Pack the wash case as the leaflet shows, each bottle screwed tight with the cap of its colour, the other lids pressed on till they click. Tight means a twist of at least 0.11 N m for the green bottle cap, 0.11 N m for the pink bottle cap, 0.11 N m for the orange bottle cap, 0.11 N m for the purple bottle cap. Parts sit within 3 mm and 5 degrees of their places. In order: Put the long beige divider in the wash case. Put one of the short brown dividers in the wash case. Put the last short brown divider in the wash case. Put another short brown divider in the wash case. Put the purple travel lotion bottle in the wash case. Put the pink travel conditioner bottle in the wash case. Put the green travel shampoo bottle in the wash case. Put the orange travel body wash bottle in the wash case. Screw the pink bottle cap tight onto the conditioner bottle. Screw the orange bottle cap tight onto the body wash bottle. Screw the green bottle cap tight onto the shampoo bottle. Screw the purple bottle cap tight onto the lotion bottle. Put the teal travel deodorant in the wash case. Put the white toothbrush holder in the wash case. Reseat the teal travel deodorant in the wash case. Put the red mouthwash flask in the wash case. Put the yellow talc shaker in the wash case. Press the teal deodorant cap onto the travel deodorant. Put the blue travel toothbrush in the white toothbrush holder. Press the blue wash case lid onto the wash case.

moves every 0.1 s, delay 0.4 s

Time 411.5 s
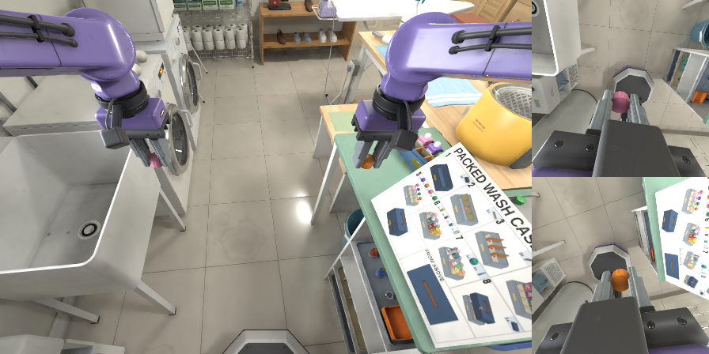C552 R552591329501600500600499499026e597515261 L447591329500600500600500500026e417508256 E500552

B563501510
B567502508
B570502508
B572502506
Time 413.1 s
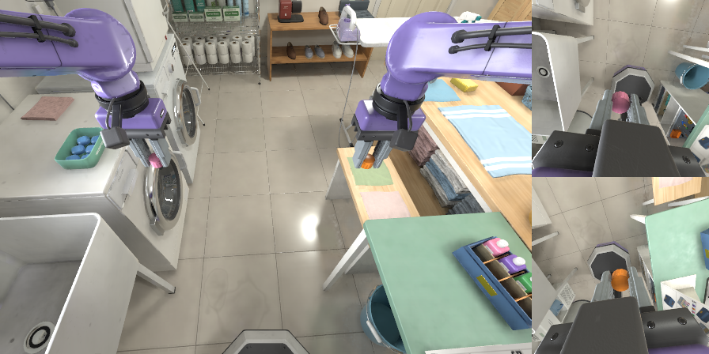C552 R552592328501600499600499499026e598515258 L447592329500600500600500500026e417508253 E500552

hold
hold
hold
hold
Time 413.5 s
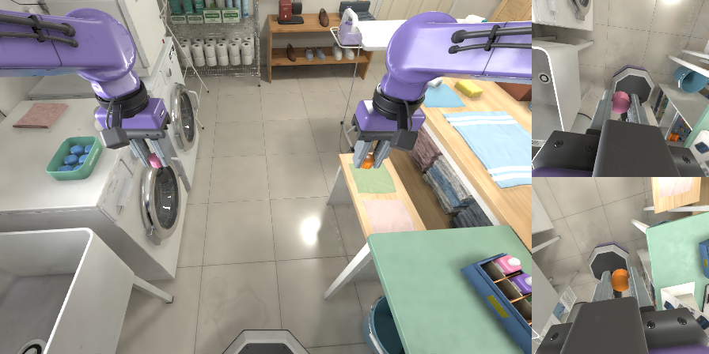C552 R552592328501600499600499499026e598515260 L447592329500600500600500500026e417508255 E500552

hold
hold
hold
hold
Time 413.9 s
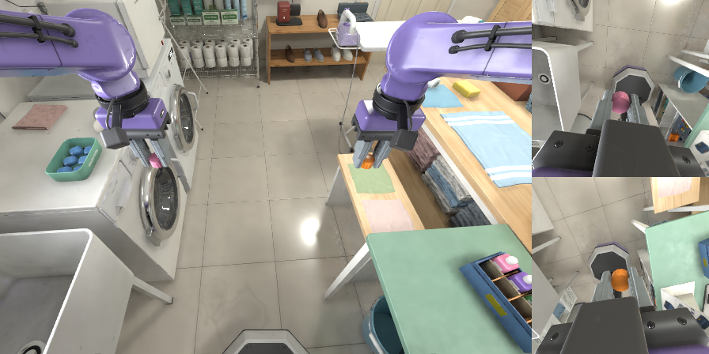C552 R552591328501600500600499499026e597515262 L447591329500600500600500500026e417508257 E500552

B501500500
B510500500
B525500500
B540500497
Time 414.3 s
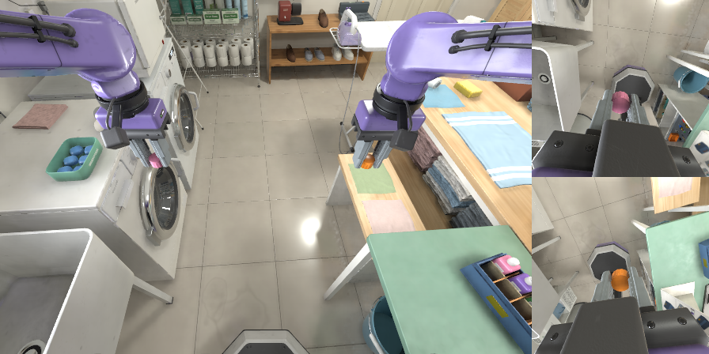C552 R552591328501600499600499499026e598515261 L447591329500600500600500500026e417508256 E500552

B550499493
B555499494
B554499496
B547499498
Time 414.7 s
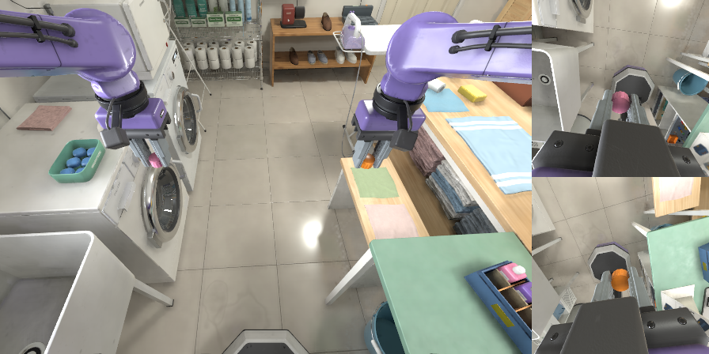C551 R552591329501600501600499499026e598515262 L447591330500600501600500500026e417508257 E500552

B535499498
B519499499
B506499498
B500499495
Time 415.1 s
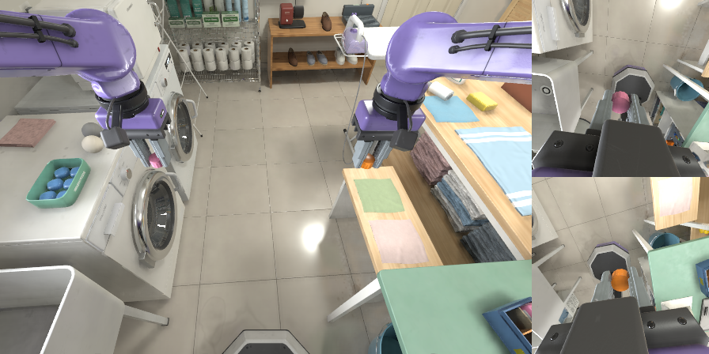C552 R552592328501600499600499499026e597515257 L447592329500600499600500500026e417508252 E500552

B501499488
B503499480
B504499472
R501502503 L501502504 B505499465
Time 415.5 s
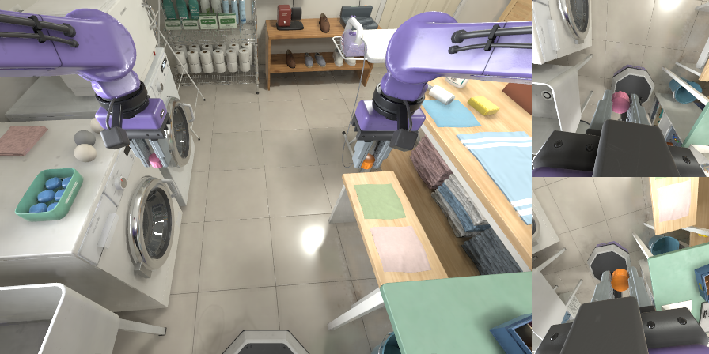C552 R552592328501600499600499499026e598515261 L447592329500600500600500500026e417508255 E500552

B507499458
R502499498 B508499451
B508499445
R501500500 L501500500 B508499440
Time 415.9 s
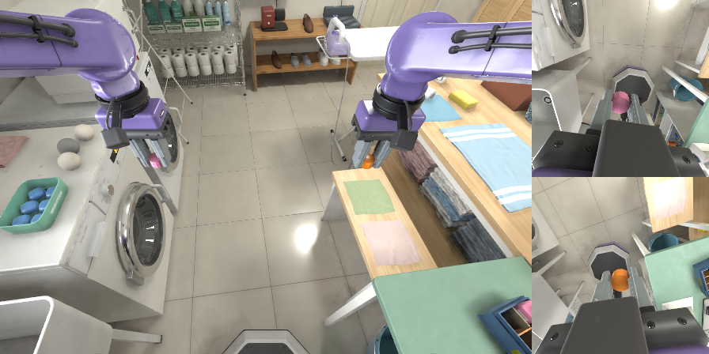C552 R552592328501600499600499499026e597515262 L447592329500600500600500500026e417508254 E500552

L501500501 B509498435
B511498431
B511498427
R501500500 B511498424
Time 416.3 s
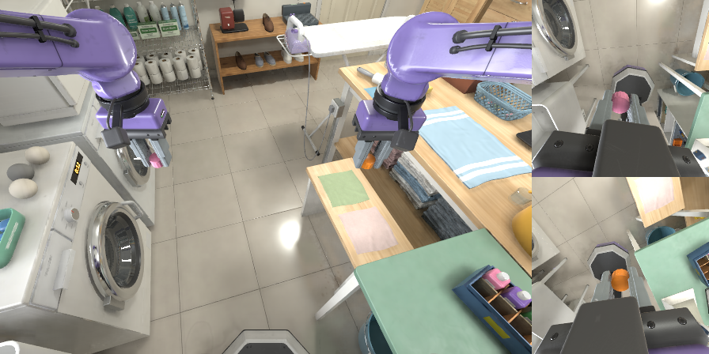C552 R553591328501600500600499499026e597515263 L447592329500600500600500500026e416508254 E500552

B512498421
L501499499 B513498419
B512498417
R501500500 B512498415
